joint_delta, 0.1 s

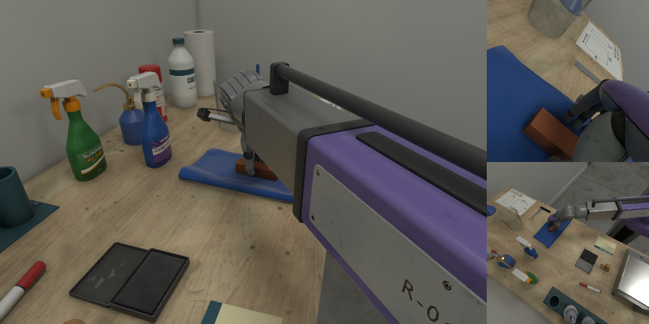R joints 51 89 142 -27 -62 48, 447 -599 34, 0 0 -100, -5 -100 0, 45, tips 15 17 122, 21 78 123, 4 77 123, -12 78 120, -28 80 107. Torso joints 650. Camera 278 4 405, 27 -82 -50, -95 -31 -1

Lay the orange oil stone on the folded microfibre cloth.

R499533498507470484504t500498500i500502500m500502500r500502500l500502499
